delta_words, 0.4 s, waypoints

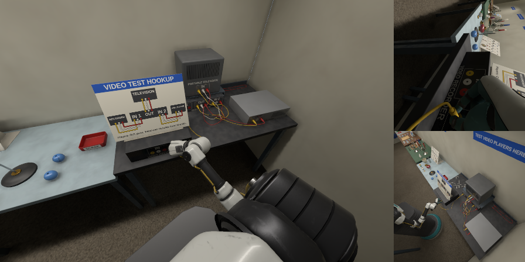R -112 619 444, -20 72 67, -96 0 -28, 0, tips 16 37 124, 16 57 126, 7 45 62, -10 43 56, -22 42 51. Base. Head -38 45. Camera 669, 1 72 69, 100 -1 0

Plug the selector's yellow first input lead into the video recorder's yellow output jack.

R away 7 tipaway 0t501517494i503483493m500500500r500500500l500499501 B500500500
